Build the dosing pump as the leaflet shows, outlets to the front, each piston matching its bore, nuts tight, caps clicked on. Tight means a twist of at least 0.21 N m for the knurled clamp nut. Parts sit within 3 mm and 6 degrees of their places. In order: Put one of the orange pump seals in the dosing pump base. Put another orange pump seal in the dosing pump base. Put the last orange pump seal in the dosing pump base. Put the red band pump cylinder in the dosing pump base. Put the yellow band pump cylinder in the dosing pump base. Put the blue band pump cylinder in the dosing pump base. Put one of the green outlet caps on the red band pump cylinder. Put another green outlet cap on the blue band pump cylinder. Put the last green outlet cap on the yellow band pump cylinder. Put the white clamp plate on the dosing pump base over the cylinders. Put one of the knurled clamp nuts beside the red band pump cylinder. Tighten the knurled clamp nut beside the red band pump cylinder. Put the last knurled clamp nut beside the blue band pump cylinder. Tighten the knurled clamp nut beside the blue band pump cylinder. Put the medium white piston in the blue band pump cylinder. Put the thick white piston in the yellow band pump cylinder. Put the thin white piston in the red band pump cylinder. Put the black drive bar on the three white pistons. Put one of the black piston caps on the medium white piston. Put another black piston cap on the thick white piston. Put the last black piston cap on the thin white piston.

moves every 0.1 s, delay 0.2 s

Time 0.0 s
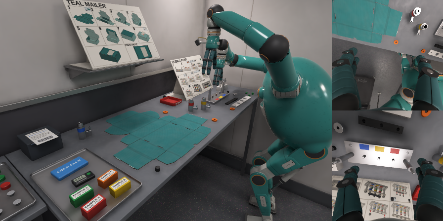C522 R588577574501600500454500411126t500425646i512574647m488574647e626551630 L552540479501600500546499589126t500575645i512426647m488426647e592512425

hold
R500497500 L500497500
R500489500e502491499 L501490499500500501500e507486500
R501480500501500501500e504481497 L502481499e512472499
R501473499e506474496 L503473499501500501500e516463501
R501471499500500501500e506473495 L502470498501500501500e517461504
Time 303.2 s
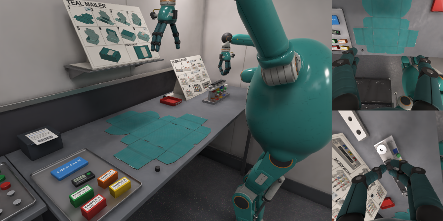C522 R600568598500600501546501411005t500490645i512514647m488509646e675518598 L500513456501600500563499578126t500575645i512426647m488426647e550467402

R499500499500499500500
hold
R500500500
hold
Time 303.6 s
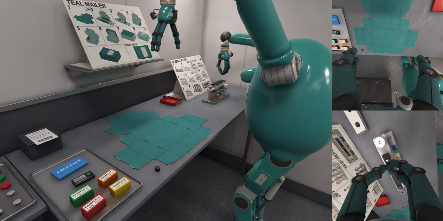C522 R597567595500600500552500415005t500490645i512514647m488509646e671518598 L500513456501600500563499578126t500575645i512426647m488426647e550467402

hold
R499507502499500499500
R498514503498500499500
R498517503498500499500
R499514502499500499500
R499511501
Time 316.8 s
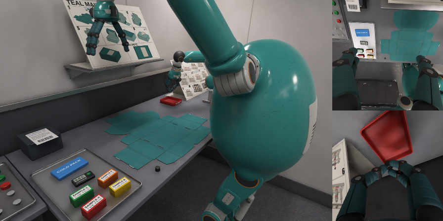C522 R507591565477594524413490452002t500491644i512512646m488508646e594536564 L450513425501600500562499578126t500575645i512426647m488426647e500467371

R522503480499484509500t500513494i500484493m500490495
R522504481500484509500m500489495
R522504481500485509500t500512495i500485493m500490495
R522504481499485509500t500508497i500488495m500493497e538495500
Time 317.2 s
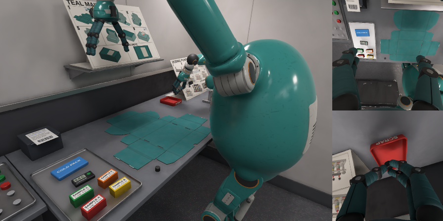C522 R516592556459590516428479434002t500491644i512512646m488507646e612538567 L450513425501600500562499578126t500575645i512426647m488426647e500467371

R522505481499485508500e537493498
R522509482500488506500t500509496i500487494m500492496e531496497
R521511482500493504500t500508496m500493496
R522518481499497502500
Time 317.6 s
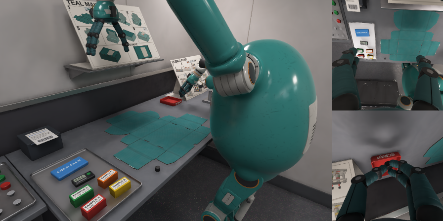C522 R525593547445583505448471420002t500490644i512512646m488507646e629536567 L450513425501600500562499578126t500575645i512426647m488426647e500467371

R521520483m500493497
R515522489
R508520495
R502513498
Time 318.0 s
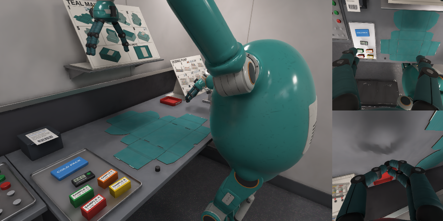C522 R535600540441581502455469416002t500490644i512512646m488507646e638538565 L450513425501600500562499578126t500575645i512426647m488426647e500467371

hold
hold
hold
hold
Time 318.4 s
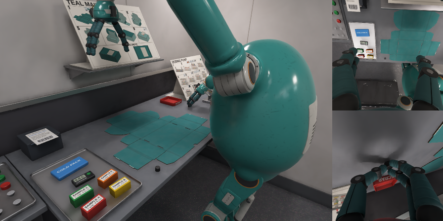C522 R536606538441581502455469417002t500490644i512512646m488507646e639542564 L450513425501600500562499578126t500575645i512426647m488426647e500467371

R500503500e502506499
R500505500e502510498
R500506500e502510497
R500505500e502509497
R501504500t500509496i500487494m500493496e501506498
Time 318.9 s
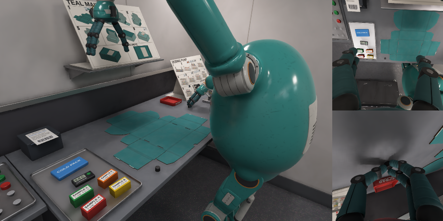C522 R536607538441581501455468417002t500490644i512512646m488507646e640544564 L450513425501600500562499578126t500575645i512426647m488426647e500467371

R501504500t500511496i500486494m500492496e500504500
Rt500513494i500484492m500490495
Rt500514494
Ri500483492
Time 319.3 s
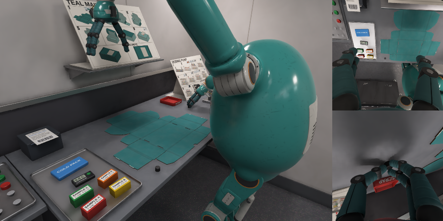C522 R536607538440580502455468417002t500490644i512512646m488507646e640546563 L450513425501600500562499578126t500575645i512426647m488426647e500467371

hold
hold
R501502500t500507497i500491496m500495497
R501500500t500501500i500499500m500499500
R500499500t500498500i500501500m500501500
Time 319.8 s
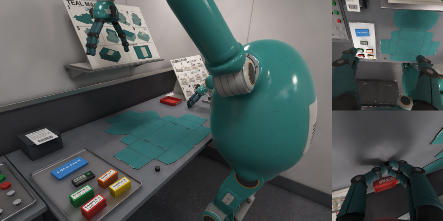C522 R536607538440580502455468417002t500490644i512512646m488507646e640546563 L450513425501600500562499578126t500575645i512426647m488426647e500467371

R500498500t500499500
R500496499t500498500i500501500m500502500
R500493500t500501500i500499500m500500499
R500487500500499500500t500490500i500509500m500513500
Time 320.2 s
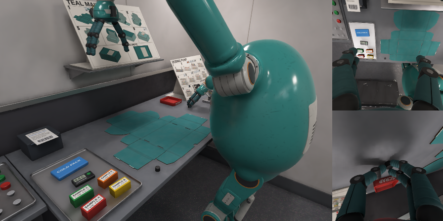C522 R537607538441581502455469417006t500488644i512513646m488508646e640546563 L450513425501600500562499578126t500575645i512426647m488426647e500467371

R499481500501498499500t500488501i500513500m500517500
R499485500502495495500i500515500m500518500
R499492500503491492500i500506500m500508500
R498496501503488490500i500499500m500501500
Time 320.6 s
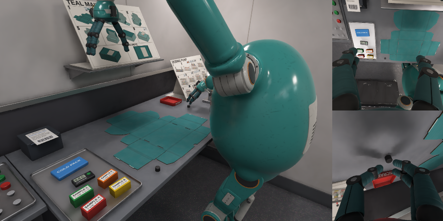C522 R536600538442581501456470415025t500479645i512522646m488520646e640543564 L450513425501600500562499578126t500575645i512426647m488426647e500467371

R498497501504487489500m500497500
R498497500504486489500e479491504
R498496500504486489500
R498496500504487489500
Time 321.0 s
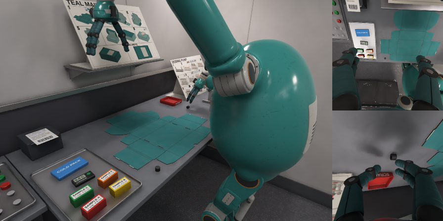C522 R536599538455589497469481407031t500476645i512524646m488524646e634539566 L450513425501600500562499578126t500575645i512426647m488426647e500467371

R498497500504487489500
R498496500504487489500
R498496500504487489500
R498497500504487489500
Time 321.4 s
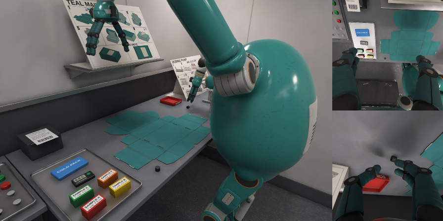C522 R536597538471595495486490401030t500476645i512523646m488523646e624536567 L450513425501600500562499578126t500575645i512426647m488426647e500467371

R498497500504487489500
R497497499504487489500
R497496499504487490500
R498497500504489491500
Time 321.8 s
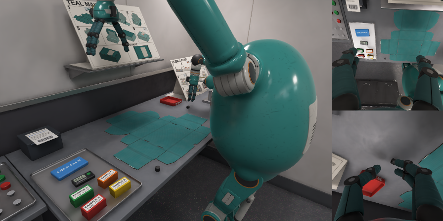C522 R535596538488599496505497400030t500476645i512523646m488523646e614535568 L450513425501600500562499578126t500575645i512426647m488426647e500467371

R499498500503492493500
hold
hold
R500500500500500500500
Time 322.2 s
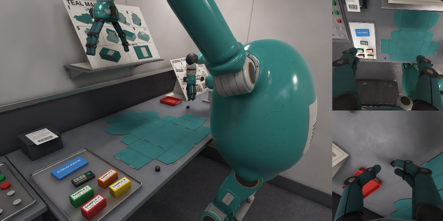C522 R535595538500600500520500402030t500476645i512523646m488523646e605534567 L450513425501600500562499578126t500575645i512426647m488426647e500467371

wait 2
R500500499499489500500t500499500i500501500m500501500
R499500499499477500500
R499500499498469500500
R499500498497465500500
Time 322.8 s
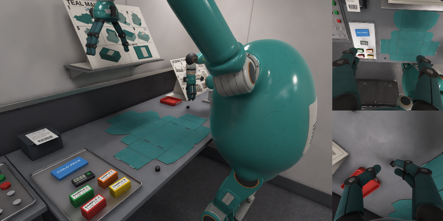C522 R535595537500600500526500403030t500476645i512523646m488523646e604534567 L450513425501600500562499578126t500575645i512426647m488426647e500467371

R499500497497464501500
R499500497498463501500
R499500498498463500500
R498500498498463500500
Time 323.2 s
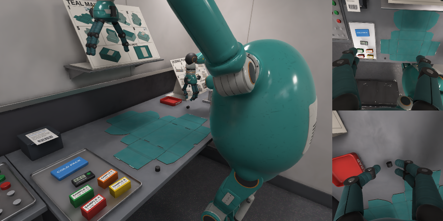C522 R534595537500600497564498423032t500475645i512524646m488524646e604534567 L450513425501600500562499578126t500575645i512426647m488426647e500467371

R498500498497463500500
R499500498497463500500e497497500
R499500498497463501500
R499500498498463501500
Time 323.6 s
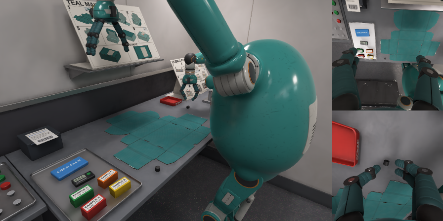C522 R534595535501600494597497475032t500475645i512524646m488524646e603534566 L450513425501600500562499578126t500575645i512426647m488426647e500467371

R499500497498463501500
R498500497498463500500
R498500498498463500500
R498500498499462500500
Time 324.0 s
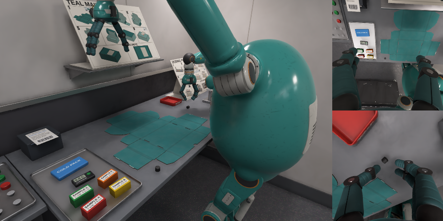C522 R533595534504600492595499530032t500475645i512524646m488524646e601533566 L450513425501600500562499578126t500575645i512426647m488426647e500467371

R499500497499462499500
R498500497499463499500
R498500497500463500500
R499500497500463500500
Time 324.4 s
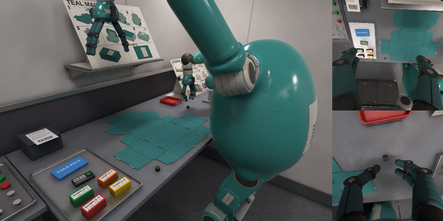C522 R533595533508599494564500577032t500475645i512524646m488524646e598534565 L450513425501600500562499578126t500575645i512426647m488426647e500467371

R499500497500463499500
R499500497500463499500
R499500497500463499500
R499500497499463499500
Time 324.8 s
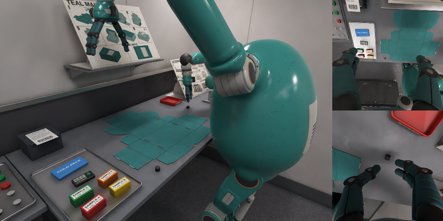C522 R532595532510599499514500599032t500475645i512524646m488524646e594533564 L450513425501600500562499578126t500575645i512426647m488426647e500467371

R499500497499463500500
R498500498500463500500
R499500498500463500500
R499500497499463499500
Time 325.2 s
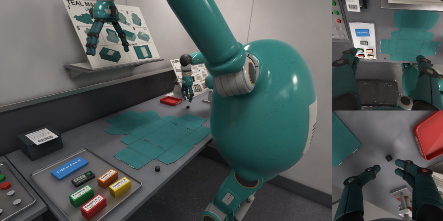C522 R532595531510599504459500591032t500475645i512524646m488524646e593533564 L450513425501600500562499578126t500575645i512426647m488426647e500467371

R499501499499463498500
R500501499498464497500
R500501499498470497500
R500501500498478498500
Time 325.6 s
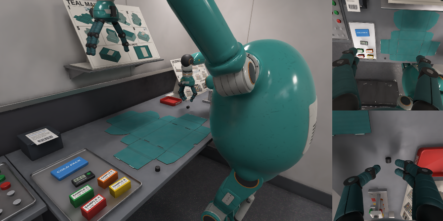C522 R531595530506599509417501556032t500475645i512524646m488524646e592532564 L450513425501600500562499578126t500575645i512426647m488426647e500467371

R500501500499488499500
hold
hold
hold
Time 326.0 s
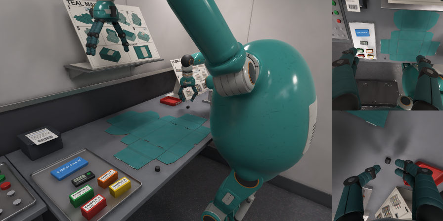C522 R531596530506599509403504525032t500475645i512524646m488524646e592531564 L450513425501600500562499578126t500575645i512426647m488426647e500467371

hold
R500510500
R500519501
R501522501
R500519500
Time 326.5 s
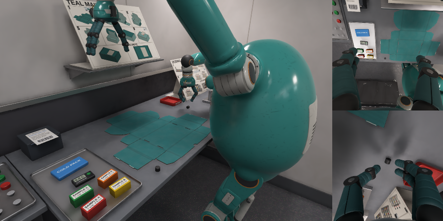C522 R531597530506599509403504525032t500475645i512524646m488524646e592532564 L450513425501600500562499578126t500575645i512426647m488426647e500467371

R500516500
R501513500500499500500
R500507500
hold
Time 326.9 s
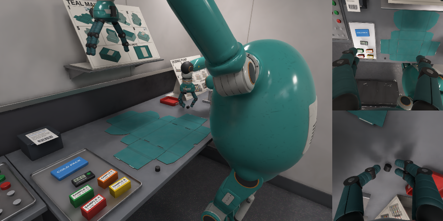C522 R531606530506599509403504525032t500475645i512524646m488524646e592537563 L450513425501600500562499578126t500575645i512426647m488426647e500467371

hold
R500500500t500504500i500497500m500497500
Rt500505500i500496500m500496500
hold
Rt500505500i500496500m500496500
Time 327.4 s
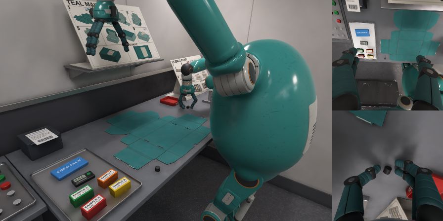C522 R531607530506599509403504524031t500476645i512524646m488524646e592538563 L450513425501600500562499578126t500575645i512426647m488426647e500467371

Rt500505500i500496500m500496500
Rt500505500m500496500
Rt500505500i500496500m500496500
Rt500505500i500496500m500496500
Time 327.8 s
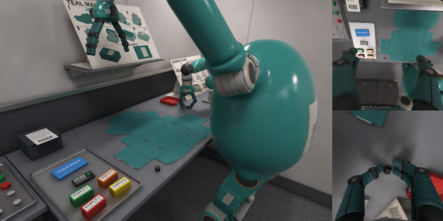C522 R531607530506599509403504524018t500483645i512518646m488518646e592538563 L450513425501600500562499578126t500575645i512426647m488426647e500467371

Rt500505500m500496500
Rt500499500i500496500m500501500
Rt500499500i500496501
hold
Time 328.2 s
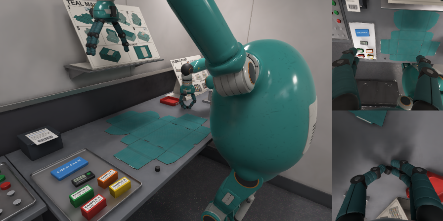C522 R531607530506599509403504524011t500487646i512514646m488516647e592538563 L450513425501600500562499578126t500575645i512426647m488426647e500467371

Ri500496500
Ri500494500
hold
Ri500495500
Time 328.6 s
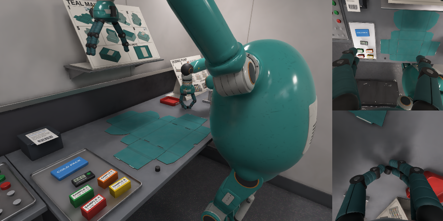C522 R531607530506599509403504524011t500486646i512510647m488517646e592538563 L450513425501600500562499578126t500575645i512426647m488426647e500467371

Rt500504499i500498499m500498500
Rt500510496i500495497m500494498
Rt500514494i500493496m500490497
Ri500493496m500489496
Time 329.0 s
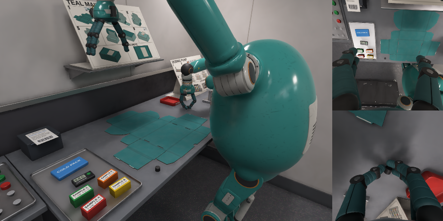C522 R531607530506599509403504524007t500487646i512505646m488517646e592538563 L450513425501600500562499578126t500575645i512426647m488426647e500467371

Rm500488496
Rt500508497i500497499
hold
R500499500
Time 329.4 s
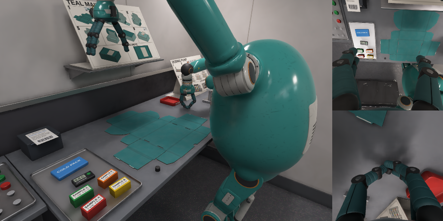C522 R531607530506599509403504524001t500491644i512500643m488517647e592538563 L450513425501600500562499578126t500575645i512426647m488426647e500467371

R499489500t500509496i500497499m500487496
R498480500500501501500
R498484500497504505500
R500493500494507509500
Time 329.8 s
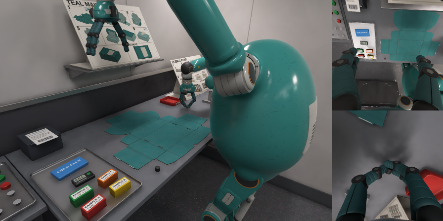C522 R531604530506599509403504524000t500491645i512500644m488516647e592537563 L450513425501600500562499578126t500575645i512426647m488426647e500467371

R500498500492509512500
R499500500492509514500
R499500500492509514500e531501506
R499499500491510514500
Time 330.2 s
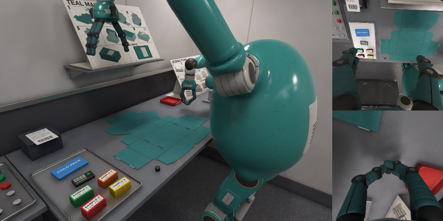C522 R530601530492600500407493535000t500491645i512500644m488516647e599535565 L450513425501600500562499578126t500575645i512426647m488426647e500467371

R498499499491510514500
R498501499491509514500
R498501499491509514500
R498500499492510514500
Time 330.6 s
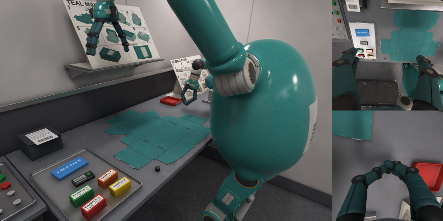C522 R529601530471595490416479550000t500491645i512500644m488516647e612537567 L450513425501600500562499578126t500575645i512426647m488426647e500467371

R498500499492510514500
R499501499491509514500
R498501499491509514500m500487495
R498500499492510514500
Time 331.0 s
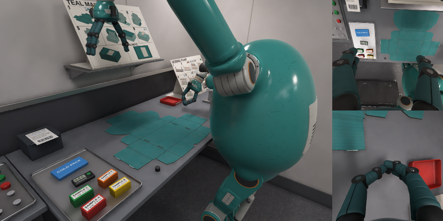C522 R527600529450585484429470564000t500491645i512500644m488516647e624539567 L450513425501600500562499578126t500575645i512426647m488426647e500467371

R498500499492510513500
R498500498491509514500
R498501498491509514500
R498501498492510513500
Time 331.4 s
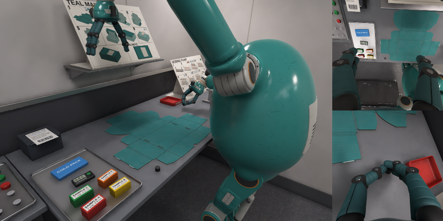C522 R526600529432571483446467578000t500491645i512500644m488516647e634544565 L450513425501600500562499578126t500575645i512426647m488426647e500467371

R498501499494508511500
R498501499495506509500
hold
R500500500499501502500
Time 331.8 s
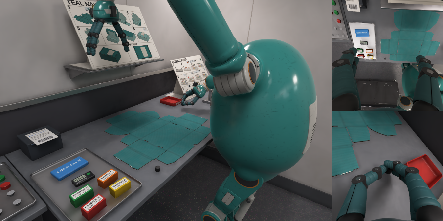C522 R525600529418556485462468587000t500491644i512500644m488516647e643554560 L450513425501600500562499578126t500575645i512426647m488426647e500467371

hold
hold
hold
R500507499
R500514498
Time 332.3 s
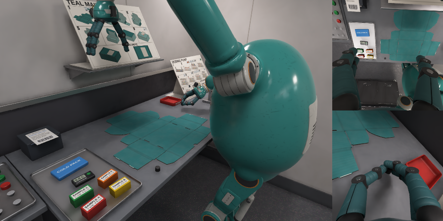C522 R525600528416553486465468588000t500491644i512500644m488516647e645557558 L450513425501600500562499578126t500575645i512426647m488426647e500467371

R500514499t500509497m500486495
R501510500
R501505500
R500502500
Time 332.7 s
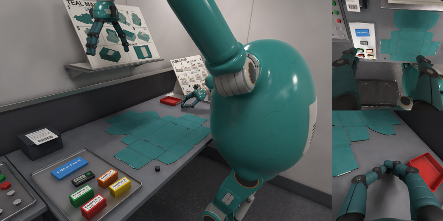C522 R525604528416553486465468588000t500491645i512500644m488515647e645560557 L450513425501600500562499578126t500575645i512426647m488426647e500467371

Rt500504498i500500501m500491496
Rt500504498m500501501
Rt500504498i500497500m500503502
Rt500506498i500496499m500501502
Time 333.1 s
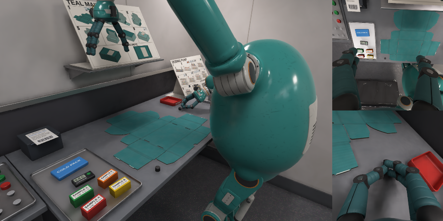C522 R525605528416553486465468588000t500494644i512501645m488505643e645561557 L450513425501600500562499578126t500575645i512426647m488426647e500467371

Rt500506497i500496498m500499500
Rt500507497i500495498m500497499
Rt500508496i500494497m500497498
Rt500508496m500496498
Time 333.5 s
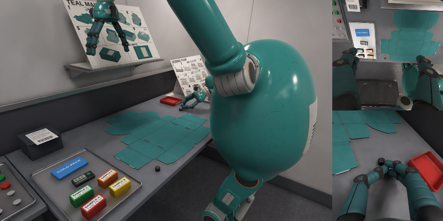C522 R525605528416553486465468588000t500495644i512501646m488507645e645561557 L450513425501600500562499578126t500575645i512426647m488426647e500467371

Rt500509496i500493497
hold
hold
Rm500497499
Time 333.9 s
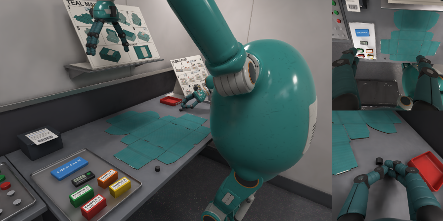C522 R525605528416553486465468588000t500496643i512501645m488505644e645561557 L450513425501600500562499578126t500575645i512426647m488426647e500467371

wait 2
R500501500
R500502500t500509496
R500503500
hold
Rm500496499
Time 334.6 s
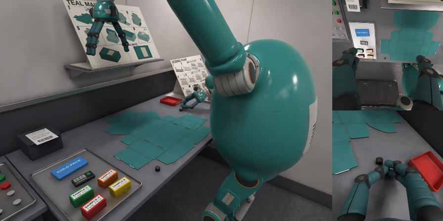C522 R525606528416553486465468588000t500496644i512502646m488505644e645561557 L450513425501600500562499578126t500575645i512426647m488426647e500467371

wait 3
Rt500509495
hold
hold
R500501500
R500503500
R500503500
hold
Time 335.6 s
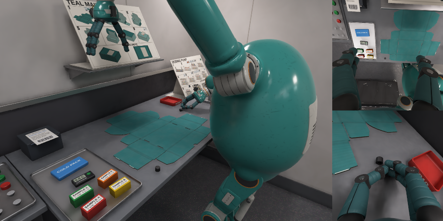C522 R525607528416553486465468588000t500497644i512502646m488505644e645561557 L450513425501600500562499578126t500575645i512426647m488426647e500467371

hold
R500500500t500507496i500494497m500497499
R500499500t500505498i500495498m500499500
R500498500t500503498i500497498m500501500
Rt500502499i500498499
Rt500502499m500501500
Rt500501500i500498500m500501501
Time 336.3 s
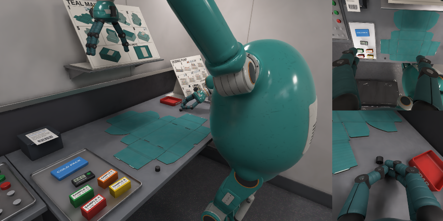C522 R525607528416553486465468588000t500496644i512502646m488506645e645561557 L450513425501600500562499578126t500575645i512426647m488426647e500467371

Ri500499500m500502501
Rt500501500
hold
Rt500496500i500504500m500504501
Rt500488501i500512501m500509501
Rt500484501i500517501m500513501
Rt500486500i500516500
